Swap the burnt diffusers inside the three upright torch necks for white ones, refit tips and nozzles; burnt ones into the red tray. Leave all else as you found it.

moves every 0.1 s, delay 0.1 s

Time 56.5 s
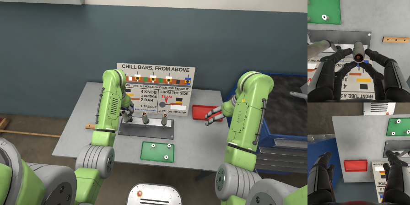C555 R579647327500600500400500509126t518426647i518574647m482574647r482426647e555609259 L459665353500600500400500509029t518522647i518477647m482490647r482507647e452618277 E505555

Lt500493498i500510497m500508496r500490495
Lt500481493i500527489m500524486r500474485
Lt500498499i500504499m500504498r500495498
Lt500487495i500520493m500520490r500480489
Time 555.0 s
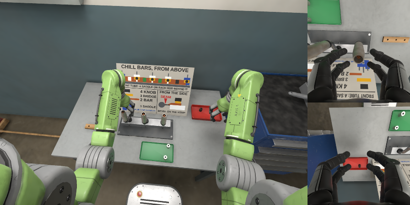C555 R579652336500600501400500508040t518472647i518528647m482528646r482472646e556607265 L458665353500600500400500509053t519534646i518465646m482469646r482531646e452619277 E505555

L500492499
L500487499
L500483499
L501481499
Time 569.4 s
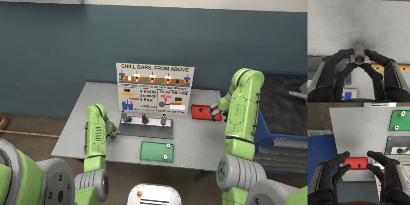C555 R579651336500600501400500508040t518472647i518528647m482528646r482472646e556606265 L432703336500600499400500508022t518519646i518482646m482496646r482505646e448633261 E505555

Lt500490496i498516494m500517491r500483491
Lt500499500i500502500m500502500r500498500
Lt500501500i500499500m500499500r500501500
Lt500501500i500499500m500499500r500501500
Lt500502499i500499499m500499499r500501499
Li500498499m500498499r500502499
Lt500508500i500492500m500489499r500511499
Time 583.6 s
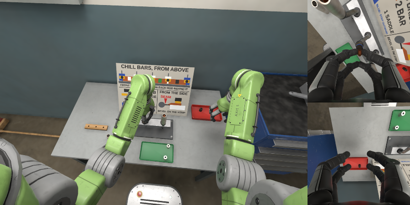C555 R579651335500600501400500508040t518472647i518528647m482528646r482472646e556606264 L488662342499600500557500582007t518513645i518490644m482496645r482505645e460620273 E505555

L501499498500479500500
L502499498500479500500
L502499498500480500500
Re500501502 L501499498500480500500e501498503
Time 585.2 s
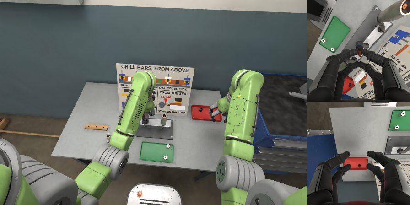C555 R579652335500600501400500508040t518472647i518528647m482528646r482472646e556607264 L489662347499600500444499583006t519513645i518491644m482496645r482505645e462625278 E505555

L499499498499480500500
L500499498499480500500
L500499498500480500500
L500499498500480499500
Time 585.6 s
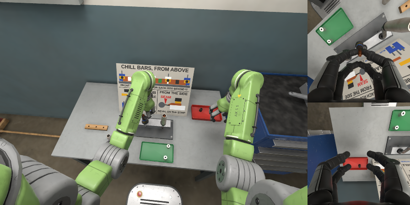C555 R579652335500600501400500508040t518472647i518528647m482528646r482472646e556607264 L488662348499600500422500563006t519513645i518491644m482496645r482505645e462626279 E505555

L500499498499480499500
L499499498499479500500
L500500498500480500500
L500499498500480500500
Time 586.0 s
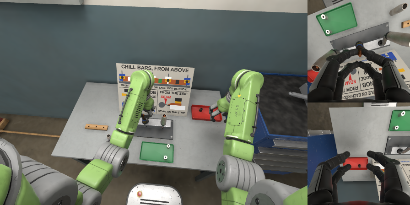C555 R579652335500600501400500508040t518472647i518528647m482528646r482472646e556607264 L487662349499600500407500537006t519513645i518491644m482496645r482505645e462627280 E505555

L499499498500480499500
L499499498500480499500
L499499498499480500500
L499499498499480500500
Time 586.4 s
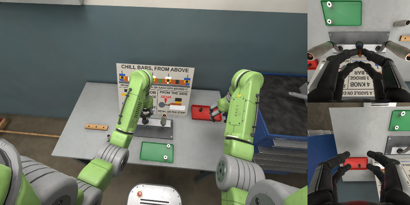C555 R579652336500600501400500508040t518472647i518528647m482528646r482472646e556607264 L486662349500600500400500509006t519513645i518491644m482496645r482505645e462628281 E505555

L499499497500480499500
L499499497500480499500
L499499497500480500500
L499499497500480500500
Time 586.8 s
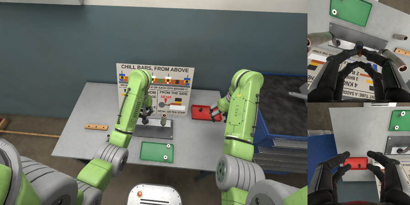C555 R579652336500600501400500508040t518472647i518528647m482528646r482472646e556607264 L485662349500600500402500479006t519513645i518491644m482496645r482505645e461628281 E505555

L499499497500480499500
L499499497500480499500
L499499497500480500500
L499499497500480500500
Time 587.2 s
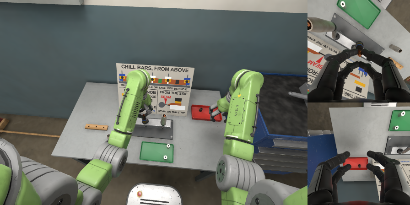C555 R579652336500600501400500508040t518472647i518528647m482528646r482472646e556607264 L484662349500600500413500451006t519513645i518491644m482496645r482505645e461628281 E505555

L499499496500480500500
L499499496500480499500
L499499497500480499500
L499499496500480500500
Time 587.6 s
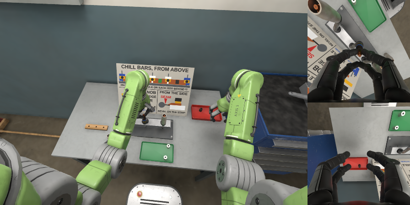C555 R579652336500600501400500508040t518472647i518528647m482528646r482472646e556607264 L483662349500600500431500428006t519513645i518491644m482496645r482505645e460628280 E505555

L500499496500481500500
L500499496500481500500
L499499496500480499500
L499499496500480499500
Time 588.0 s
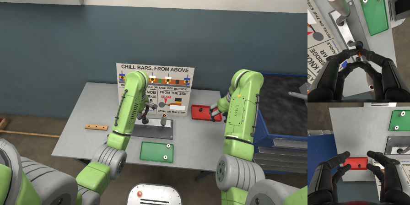C555 R579652336500600501400500508040t518472647i518528647m482528646r482472646e556607264 L482662348500600500455500411006t519512645i518491645m482496645r482505645e460628279 E505555

L500499496500480500500
L500499496500480500500t499471483i501535476m500539469r500461470
L500499496500481500500t499468480i501539472m500542464r500458465
L500499496500481500500i501539472
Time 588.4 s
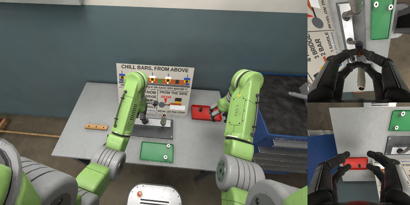C555 R579652336500600501400500508040t518472647i518528647m482528646r482472646e556607265 L481662347500600500484500401006t518512645i518490645m482496645r482505646e459628278 E505555

L499499496500481500500t500473484i501533479m500537472r500464473
L499499496500481499500t501479489i501525486m500530480r500471481
L500499496500480499500t501477488i501528484m500533478r500468479
L500499496500480500500t500483492i501521489m500526485r500475485
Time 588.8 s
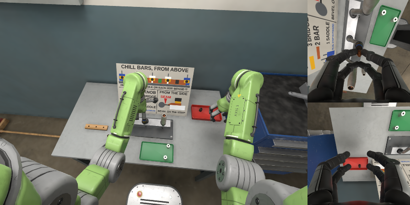C555 R579652336500600501400500508040t518472647i518528647m482528646r482472646e556607264 L481662346501600500513500401007t518512645i518490645m482496646r482505646e459628277 E505555

L500499497500482500500t500484492i501520490m500524485r500477486
L500499497500485500500t500480490i501525486m500529481r500472482
L500499497500489500500t500481490i501524487m500528482r500473483
L499499498500494500500t500485494i501518492m500522488r500479488
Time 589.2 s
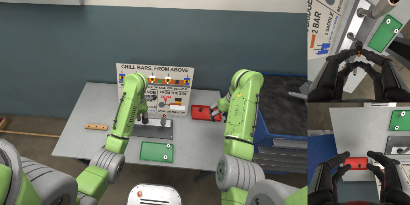C555 R579652336500600501400500508040t518472647i518528647m482528646r482472646e556607265 L481662345500600500538500407007t518512645i518489645m482496646r482505646e459628276 E505555

L499499499i501518492
Li501518491
Lt500485493i501518491m500523487
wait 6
L498500499t500492496i500510496m500512494r500489494
Lt500499500i500501500m500501500r500499500
Lt500501500i500499500m500499500r500501500
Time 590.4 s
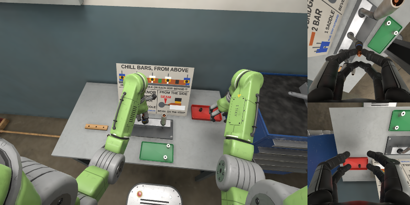C555 R579652336500600501400500508040t518472647i518528647m482528646r482472646e556607265 L481662345500600500540500409008t518513646i518489645m482496646r482506646e458628276 E505555

Lt500501500i500498500m500498500r500501500
L499500499t500502499m500498499r500501499
Lt500502500i500498500m500498500r500502500
Lt500507500i500493500m500489500r500511500
Lm500488500
Lt500504500i500496501m500490500
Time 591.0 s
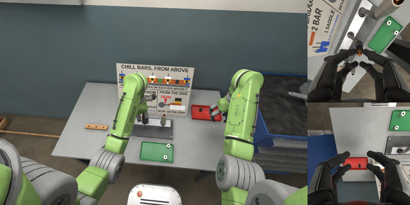C555 R579652336500600501400500508040t518472647i518528647m482528646r482472646e556607265 L481662345500600500541500409017t518518646i518485646m482490646r482511646e459628276 E505555

Lt500499500i500498501r500504500
L499499499500502500500
Re500501501 L499499499500506500500e500495500
L499499500500511500500
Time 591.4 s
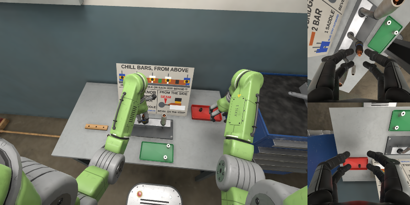C555 R579652336500600501400500508040t518472647i518528647m482528646r482472646e556607265 L481662345500600500540500408025t518520646i518480646m482481646r482519646e458628276 E505555

L499500501500516500500
L499500502500518500500
L499499503500519500500
L500499502500519500500
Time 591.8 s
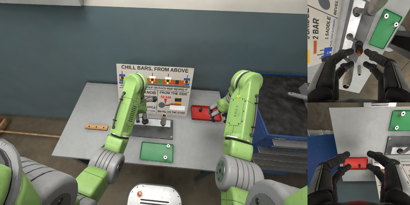C555 R579653336500600501400500508040t518472647i518528647m482528646r482472646e556608265 L480663346500600500519500402024t518520646i518480646m482480646r482520646e458627276 E505555

L500499502501519500500
L500499502501519500500
L500499501500519500500
L500500501500519500500
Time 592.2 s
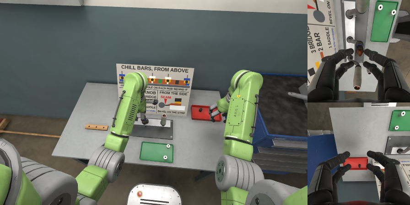C555 R579653336500600501400500508040t518472647i518528647m482528646r482472646e556608265 L481663347500600500489500401024t518520646i518480646m482480646r482520646e459626277 E505555

L500500502500519500500
L501499502500518500500
L501499502500518500500
L501500502500519499500
